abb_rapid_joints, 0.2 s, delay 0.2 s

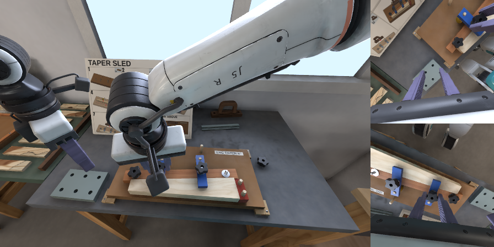R joints 126 -3 -109 106 -73 62 89, 357 82 89, 24 5 -97, -23 97 0, 34. L joints 123 67 -110 124 106 -91 15, 357 284 113, 0 0 -100, -64 -77 0, 44. Torso joints 325. Base. Camera 153 3 441, 74 3 -67, 3 -100 0
T_ROB_R: MoveAbsJ [125.8,-3.3,-109.2,106.0,-73.2,62.4,89.2], vmax, fine, tool0;
T_ROB_R: g_MoveTo 34.2;
T_ROB_L: MoveAbsJ [122.7,67.1,-110.3,124.2,105.9,-91.3,15.3], vmax, fine, tool0;
T_ROB_L: g_MoveTo 44.3;
Set_torso [325.4];
Set_base [0.0,0.0,0.0];

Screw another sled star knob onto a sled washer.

T_ROB_R: MoveAbsJ [125.7,-3.2,-109.4,106.2,-73.5,62.2,89.3], vmax, fine, tool0;
T_ROB_R: g_MoveTo 49.2;
T_ROB_L: MoveAbsJ [122.7,67.1,-110.3,124.3,105.9,-91.4,15.3], vmax, fine, tool0;
Set_base [0.1,0.0,0.0];
